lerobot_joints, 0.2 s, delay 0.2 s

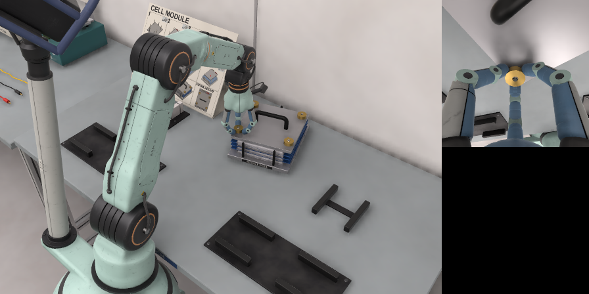R joints -7 13 98 -2 58 146, 457 57 93, 0 0 -100, -74 -67 0, 23, tips 0 -20 146, 17 10 146, -17 10 146. Torso joints 169. Base. Camera -404 -634 991, 56 50 -66, 65 -76 -2
{"j1.pos": -7.3, "j2.pos": 12.5, "j3.pos": 98.2, "j4.pos": -1.7, "j5.pos": 58.5, "j6.pos": 145.8, "grip.pos": 16, "thumb_x.pos": 0.0, "thumb_y.pos": -19.8, "thumb_z.pos": 145.8, "index_x.pos": 16.9, "index_y.pos": 9.6, "index_z.pos": 146.3, "middle_x.pos": -17.4, "middle_y.pos": 9.6, "middle_z.pos": 146.3, "t1.pos": 169.0, "forward.pos": 0.0, "left.pos": 0.0, "turn_left.pos": 0.0}

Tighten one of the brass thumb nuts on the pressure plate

{"j1.pos": -7.4, "j2.pos": 12.4, "j3.pos": 98.1, "j4.pos": -1.7, "j5.pos": 58.7, "j6.pos": 168.1, "grip.pos": 6, "thumb_x.pos": 0.0, "thumb_y.pos": -12.8, "thumb_z.pos": 142.8, "index_x.pos": 4.8, "index_y.pos": 6.7, "index_z.pos": 141.3, "middle_x.pos": -6.5, "middle_y.pos": 2.6, "middle_z.pos": 141.4, "t1.pos": 169.1, "forward.pos": 0.0, "left.pos": 0.0, "turn_left.pos": 0.0}
